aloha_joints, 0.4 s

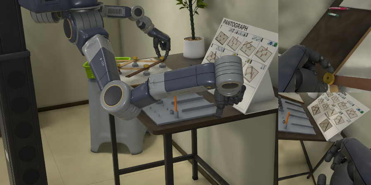R joints 87 59 -44 58 93 -109 -73, 359 -522 134, 6 30 -95, 70 67 26, 16, tips 18 25 107, 17 68 108, 6 43 74, -10 40 66, -22 39 60. L joints 51 80 -94 57 101 -46 -28, 641 334 70, 2 0 -100, -89 45 -1, 4, tips 2 -32 124, 28 -58 126, 7 -45 69, -10 -42 62, -22 -41 55. Torso joints 501. Base. Camera -366 -1539 629, 40 86 -33, 90 -44 -6
[0.897, 1.399, -1.648, 0.999, 1.757, -0.803, -0.495, 0.04, 0.002, -0.032, 0.124, 0.028, -0.058, 0.126, 0.007, -0.045, 0.069, -0.010, -0.042, 0.062, -0.022, -0.041, 0.055, 1.513, 1.037, -0.760, 1.016, 1.627, -1.910, -1.277, 0.16, 0.018, 0.025, 0.107, 0.017, 0.068, 0.108, 0.006, 0.043, 0.074, -0.010, 0.040, 0.066, -0.022, 0.039, 0.060, 0.501, 0.000, 0.000, 0.000]

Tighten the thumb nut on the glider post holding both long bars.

[0.896, 1.397, -1.648, 0.998, 1.757, -0.802, -0.497, 0.14, 0.007, -0.025, 0.124, 0.023, -0.065, 0.126, 0.007, -0.045, 0.069, -0.010, -0.042, 0.061, -0.022, -0.041, 0.055, 1.513, 1.036, -0.760, 1.016, 1.627, -1.910, -1.277, 0.17, 0.018, 0.025, 0.107, 0.017, 0.068, 0.108, 0.006, 0.043, 0.074, -0.010, 0.040, 0.065, -0.021, 0.039, 0.060, 0.501, 0.000, 0.000, 0.000]
